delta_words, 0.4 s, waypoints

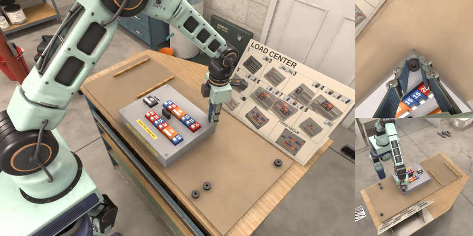R 125 680 593, 0 100 0, 21 0 -98, 23. Base. Camera 774, -1 75 66, 100 1 0

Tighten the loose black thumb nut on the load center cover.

R up 1 cw 48 close 10 B500500500
